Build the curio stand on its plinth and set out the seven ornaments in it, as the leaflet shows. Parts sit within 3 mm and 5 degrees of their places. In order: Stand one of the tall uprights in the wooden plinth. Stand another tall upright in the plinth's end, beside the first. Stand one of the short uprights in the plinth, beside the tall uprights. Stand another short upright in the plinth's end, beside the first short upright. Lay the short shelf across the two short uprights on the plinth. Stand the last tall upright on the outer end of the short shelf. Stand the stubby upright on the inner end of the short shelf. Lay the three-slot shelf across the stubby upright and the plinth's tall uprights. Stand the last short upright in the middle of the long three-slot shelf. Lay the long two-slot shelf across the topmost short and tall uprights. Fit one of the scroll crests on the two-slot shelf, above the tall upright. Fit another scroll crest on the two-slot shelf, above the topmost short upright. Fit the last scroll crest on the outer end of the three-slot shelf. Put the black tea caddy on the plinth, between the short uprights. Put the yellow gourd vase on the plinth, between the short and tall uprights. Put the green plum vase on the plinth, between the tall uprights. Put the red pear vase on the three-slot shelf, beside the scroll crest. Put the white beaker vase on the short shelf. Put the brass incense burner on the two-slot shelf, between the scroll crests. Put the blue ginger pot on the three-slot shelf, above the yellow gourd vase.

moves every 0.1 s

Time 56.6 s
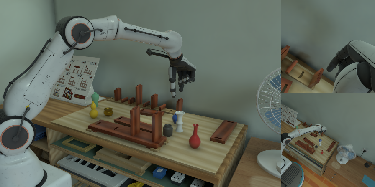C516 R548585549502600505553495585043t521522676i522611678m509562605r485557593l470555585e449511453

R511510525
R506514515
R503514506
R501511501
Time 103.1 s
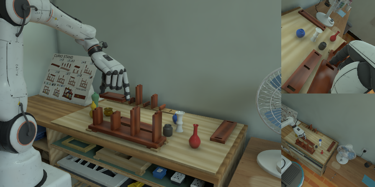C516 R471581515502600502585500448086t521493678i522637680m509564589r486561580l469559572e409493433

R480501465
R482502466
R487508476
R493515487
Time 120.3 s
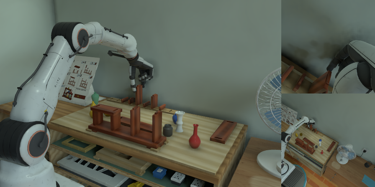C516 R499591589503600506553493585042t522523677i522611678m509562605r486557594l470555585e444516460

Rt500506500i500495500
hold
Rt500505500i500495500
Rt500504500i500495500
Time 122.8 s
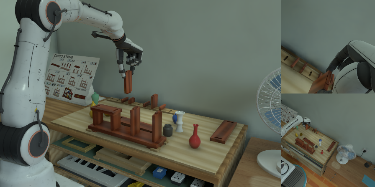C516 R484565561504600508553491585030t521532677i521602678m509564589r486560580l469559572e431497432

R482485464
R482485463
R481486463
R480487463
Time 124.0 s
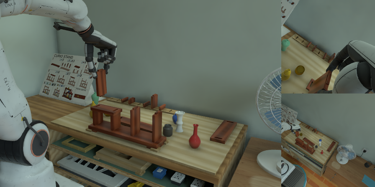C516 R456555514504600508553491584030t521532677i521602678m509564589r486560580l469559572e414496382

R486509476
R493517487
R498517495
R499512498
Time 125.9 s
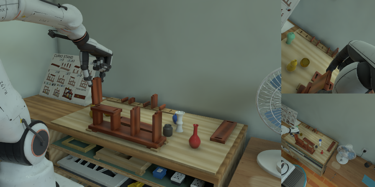C516 R454563509503600506553493585030t521532677i521602678m509564589r486560580l469559572e413498375

R501504501500500501500
hold
R500502499
R500502500
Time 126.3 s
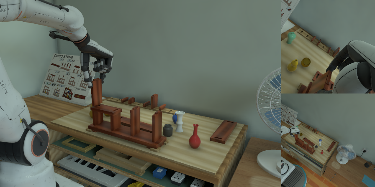C516 R454564509502600506553494585030t521532677i521602678m509564589r486560580l469559572e413497376

R500502500
R500503500
R501504500
R501503500
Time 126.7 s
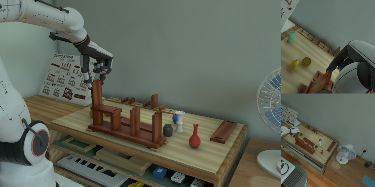C516 R454566510502600506553494585030t521532676i521602678m509564589r486560580l469559572e413497376

hold
R500502499
R501503500
R501504500
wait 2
R500502499
R500501499t503525494i504475494
Rt501509499i501491499
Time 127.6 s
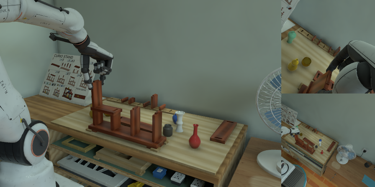C516 R454566510502600506553494585030t521532676i521603678m509564589r486560580l469559572e413497376

R500500500t500499500i500501500
Rt500499500
Rt500498500i500501500
Rt500498500i500501500
R501500499t500493500i500505500m500499502r500499502l500499502
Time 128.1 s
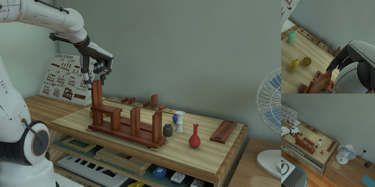C516 R454566510502600506553494585034t521529677i521605678m509564589r486560580l469559572e413497376

Rt500493500i500508500m500499508r500498506
Ri500505500m500499508r500499505l501497507
Ri500501500m500500509r500498509l501499504
Rm500499508r500499507l502497505
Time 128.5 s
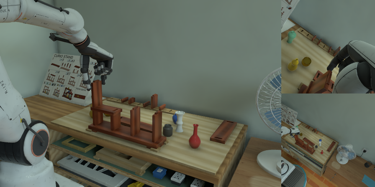C516 R454566510502600506553494585044t521522677i521612678m509563598r486558587l469556578e413497376

Rm500499507r500499507l501498504
Rr500500503l501498504
Rr500500502
Rl500501502
R500499500
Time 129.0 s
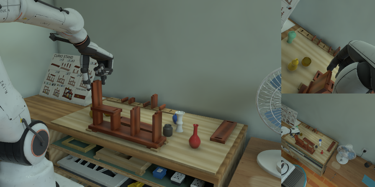C516 R454566510502600506553494585043t521522677i521611678m509562605r486557593l470554583e413497376

R500494500l500501502
R500488500
R500479500
R500473501
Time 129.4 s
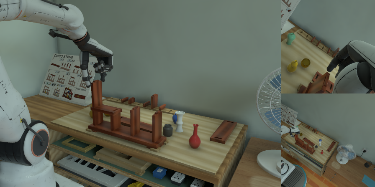C516 R454561510502600506553493585043t521522677i521611678m509562605r486557594l470555585e413497376

R504471508
R508476518
R513488529499500500500
R517497537
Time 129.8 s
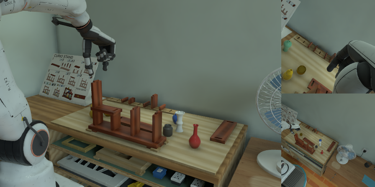C516 R456551517502600506553494585043t521522677i521611678m509562605r486557594l470555585e415495384

R518501542500500499500
R518501541
R517503539
R516506538
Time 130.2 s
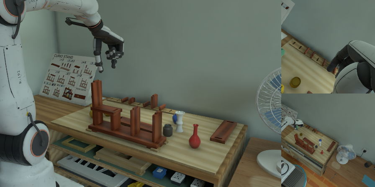C516 R464552535503600504553495585043t521522677i521611678m509562605r486557594l470555585e420492403

R515514536
R514521535
R514526532
R515527531
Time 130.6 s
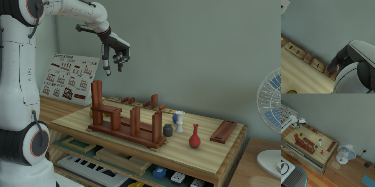C516 R470561551503600504553495585043t521522677i521611678m509562605r486557594l470555585e425494419

R515527532
R514526532
R513527532
R512528532
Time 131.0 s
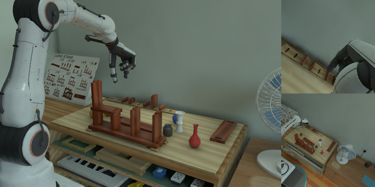C516 R476572565503600504553495585043t521522677i521611678m509562605r486557594l470555585e430498434

R511527532
R512526532
R513527531
R514528532
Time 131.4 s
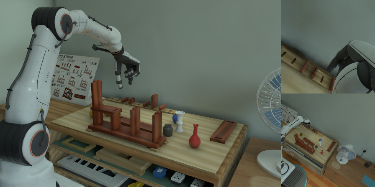C516 R482585580503600504553495585043t521522677i521611678m509562605r486557594l470555585e435506449

R514527532
R513526531
R510524523
R507522514
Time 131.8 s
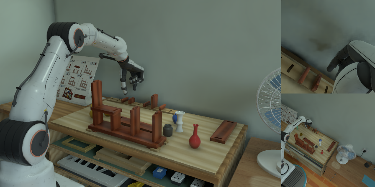C516 R487596593503600504553495585043t521522677i521611678m509562605r486557594l470555585e440517463

R504517506
R502511502
R500504499
R500501499
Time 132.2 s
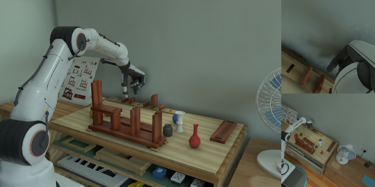C516 R488602595503600505553494585043t521522677i521611678m509562605r486557594l470555585e441519465

hold
hold
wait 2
R500498498
R500498497
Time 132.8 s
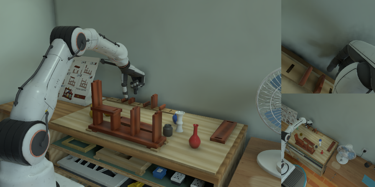C516 R488602595503600506553494585043t521522677i521611678m509562605r486557594l470555585e441519465

hold
hold
hold
R500501500
R501503500t500501500i500499500
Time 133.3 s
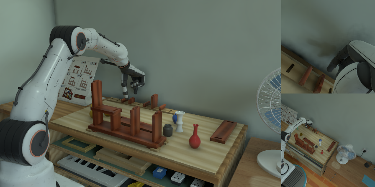C516 R488602595503600506553493585043t521522677i521611678m509562605r486557594l470555585e441519465

R501506501
R502508501501501499500
R501509501
R500509500
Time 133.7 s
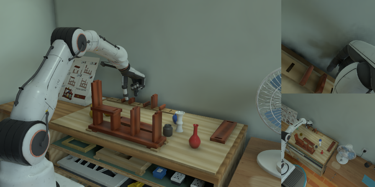C516 R488606596504600506553493584042t521523677i521610678m509562605r486557594l470555585e441520466

R500509499
R501509498
R501507498
R500505499
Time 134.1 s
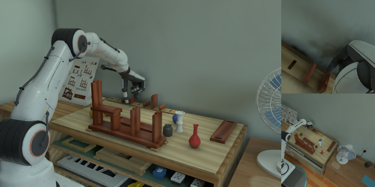C516 R488610595504600506553493584042t521523677i521610678m509562605r486557594l470555585e441521467

hold
R500500499
hold
hold
Rt500506500i500495500
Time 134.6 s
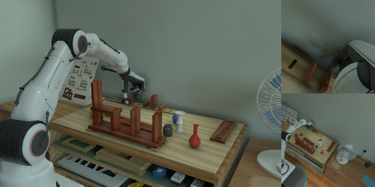C516 R488611596504600506553493584042t521523677i521610678m509562605r486557594l470555585e441521467

hold
Rt500506500i500495500
Rt500505500i500495500
Rt500504500i500495500
Rt500501500i500499500
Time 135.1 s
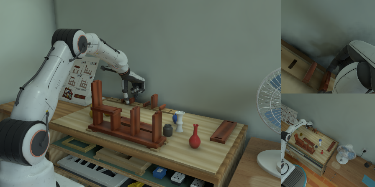C516 R488611596504600506553493584032t521529677i521604678m509562605r486557594l470555585e441521467

Rt501512498i501488498m500500498r500500498l501500498
Rt502525494i503476494m500499495r500500496l501501496
Rt503534491i504467491r500500496
Rm500500495r500500496l501501496
Rt503534491i505466491m500500495r500500496l501501496
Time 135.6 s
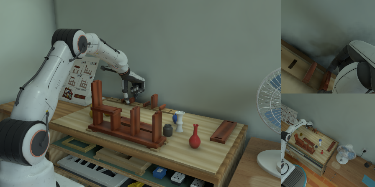C516 R488611596504600506553493584029t521532677i521602678m509561599r486557589l470557580e441521467

Rr500501496
Rm500500496r500501496l500501497
Rm500500496r500501496l500500497
hold
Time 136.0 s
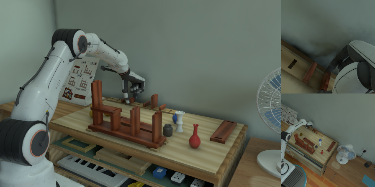C516 R488611596504600506553493584029t521531677i523602678m509561593r486558583l470557576e441521467

R500496499m500501496r500501496l500501497
R500492499
R500486498
R500480497i503467490m500502498r499502499l500501499
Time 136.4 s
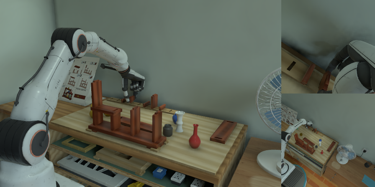C516 R488607595504600506553492584029t521531677i523602678m509563590r486559581l469559573e441520466

R500476494
R500473490
R500475480
R502481468
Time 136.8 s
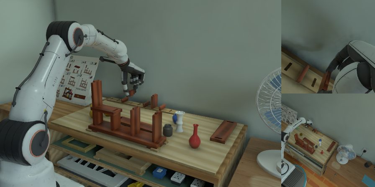C516 R488597589504600507553492584030t521531677i522602678m509564589r486560580l469559573e440515461

R504485461
R505485459
R505486459
R506486457
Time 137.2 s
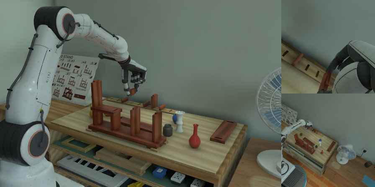C516 R490591572505600507553491584030t521531677i522602678m509564589r486560580l469559573e437504446

R506486457
R505485457
R505485457
R506485457
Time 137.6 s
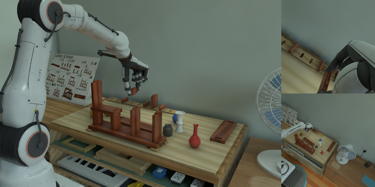C516 R493585554505600508553491584030t521531677i522602678m509564589r486560580l469559573e433497431

R505486458
R505486457
R503486459
R499487460
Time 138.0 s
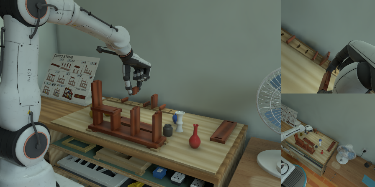C516 R494579536505600508553491584030t521531677i522602678m509564589r486560580l469559573e428493417

R493489460
R487492462
R482495463
R480497462
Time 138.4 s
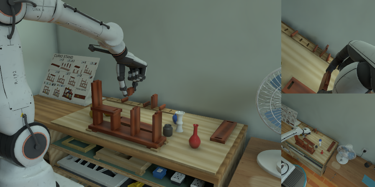C516 R488576520505600508553491584030t521531677i522602678m509564589r486560580l469559573e419492402

R479498461
R479497461
R479496462
R479498463
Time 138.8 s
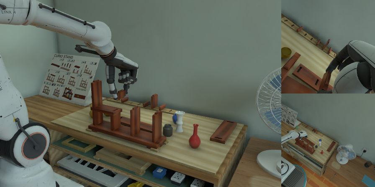C516 R479575503505600508553491584030t521531677i522602678m509564589r486560580l469559573e408495386

R483504470
R489513482t504535490r500501499
R495517491
R498515497
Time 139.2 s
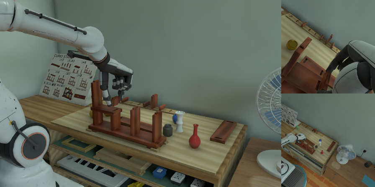C516 R475580496504600507553492584030t522532677i522602678m509564589r486561580l469559572e402499377

R500509499
R500504499499500501500
hold
hold
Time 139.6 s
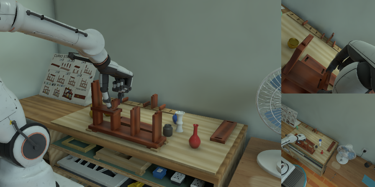C516 R475582496504600506553493584030t522532677i522602678m509564589r486561580l469559572e403498378

hold
hold
R501500500
R501501501
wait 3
R500501500
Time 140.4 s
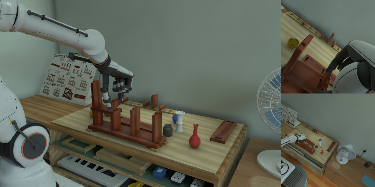C516 R475582496504600506553493584030t522532677i522602678m509564589r486561580l469559572e403498379

R500503501
R500505501
R501505501499500500500
R501503500
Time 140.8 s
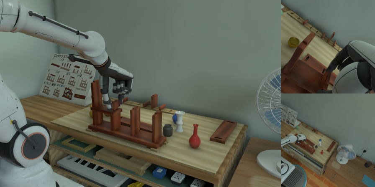C516 R475584496504600505553494584030t522532677i522602678m509564589r486561580l469559572e404498380

R501502500
R500502499
R500503499
R501502500
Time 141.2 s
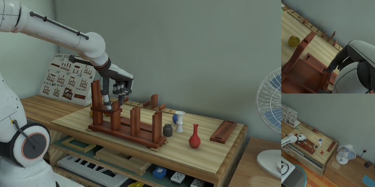C516 R475585496504600505553494584030t522532677i522602678m509564589r486561580l469559572e404497380

R501502500
R500502499
R500503499
R501503499
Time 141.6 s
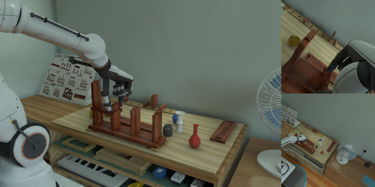C516 R475587496504600505553494584030t522532677i522602678m509564589r486561580l469559572e404497380

R501503500
R500504500
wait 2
R500502499
R500501500t502526494i503475494
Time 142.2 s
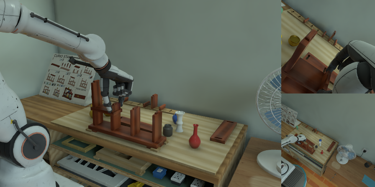C516 R475587496504600505553494584030t522531677i522602678m509564589r486561580l469559572e404497380

R500501500t501509499i501491499
Rt500499500i500501500
Rt500499500i500501500
Rt500499500i500501500
Rt500498500i500501500
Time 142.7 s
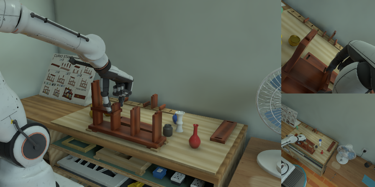C516 R475587496504600505553494584034t522529677i521605678m509564589r486561580l469559572e404497380

Rt500494500i500505500m500499503r500499502l500499502
Rt500491500i500508500m500499508r500496505l500500504
Rt500494500i500506500m500499508r500497509l501497507
Rt500498500i500501500m500500509r500499506l501499504
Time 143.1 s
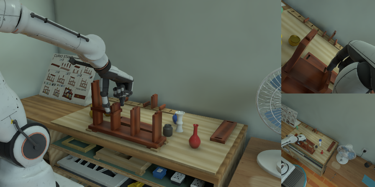C516 R475587496504600505553494584045t522521677i521612678m509563597r486557587l469557578e404497380

Ri500499500m500499508r500500504l501498506
Rm500499507r500500503l501498504
Rr500500503l501498504
Rr500500503l500500502
Rm500500501r500500503l500500502
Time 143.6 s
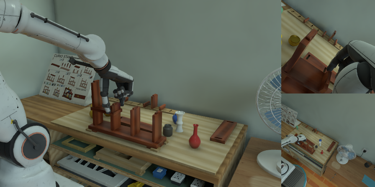C516 R475587496504600505553494584043t522522677i521611678m509562605r486557591l470555583e404497380

R500498499
R500495499r500500502
R501490500
R501484500
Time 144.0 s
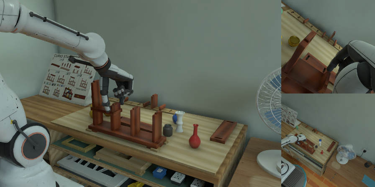C516 R475585496504600505553494584043t522522677i521611678m509562605r486557594l470555585e404498380

R501478500
R503475502500500501500
R507475506
R514482513500500502500
